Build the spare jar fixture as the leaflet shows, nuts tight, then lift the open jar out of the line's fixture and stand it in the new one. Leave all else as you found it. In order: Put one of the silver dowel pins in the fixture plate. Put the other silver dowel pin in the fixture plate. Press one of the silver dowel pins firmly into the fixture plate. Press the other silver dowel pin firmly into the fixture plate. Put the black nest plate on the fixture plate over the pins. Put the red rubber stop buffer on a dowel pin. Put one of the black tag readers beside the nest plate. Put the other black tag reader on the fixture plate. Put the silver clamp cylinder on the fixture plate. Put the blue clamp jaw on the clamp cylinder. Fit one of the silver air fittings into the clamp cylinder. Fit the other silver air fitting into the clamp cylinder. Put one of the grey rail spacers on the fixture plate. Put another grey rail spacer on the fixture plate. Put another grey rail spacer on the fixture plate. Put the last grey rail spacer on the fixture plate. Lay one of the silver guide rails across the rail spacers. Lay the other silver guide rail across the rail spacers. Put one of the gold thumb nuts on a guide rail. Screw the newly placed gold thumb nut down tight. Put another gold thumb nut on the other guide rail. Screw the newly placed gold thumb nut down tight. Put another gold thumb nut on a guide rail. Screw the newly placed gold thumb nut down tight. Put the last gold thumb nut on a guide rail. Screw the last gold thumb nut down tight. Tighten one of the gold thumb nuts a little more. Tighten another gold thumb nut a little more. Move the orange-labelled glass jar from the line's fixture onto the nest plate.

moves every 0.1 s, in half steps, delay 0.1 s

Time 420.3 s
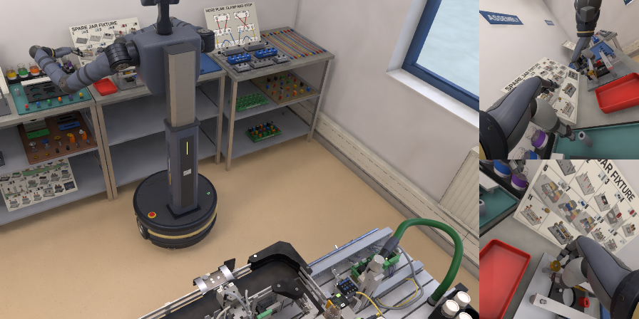C541 R339789776500600500449500586017t516525625i515569626m507545569r490541562l479540557e423723791 L287775759533586538444550434096t515512623i521394624m504394625r487393622l472396602e310760675

Rt500501500i501500500
Rt500500499m500499503r500500502l500500501
Rm499499504r500499503l500499503
Rr500500502
Rt500497501i500502500r500500502l500499501
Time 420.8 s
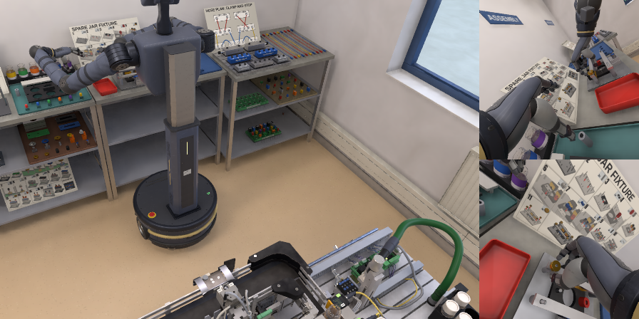C541 R339789776500600500450500586017t515524624i516570626m506543573r490540565l479539559e423723791 L287775760533586538444550434096t515512623i521394624m504394625r487393622l472396602e310760675

Rt500498501m500500501l500499501
R500502500m500500501
hold
R501502498
R501502498
hold
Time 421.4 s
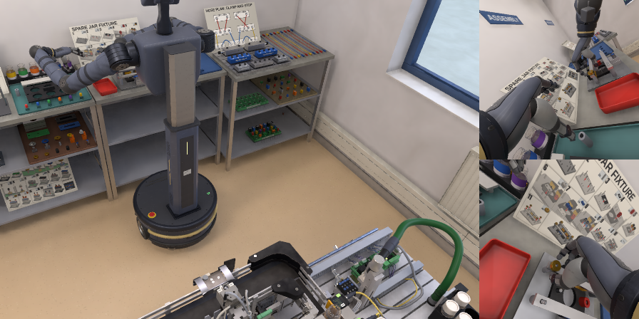C541 R339790776500600500450500586020t515523625i516571626m506543574r490540566l479539560e423723791 L287775760533586538444550434096t515512623i521394624m504394625r487393622l472396602e310760675

R500502500
hold
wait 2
R500502500
hold
hold
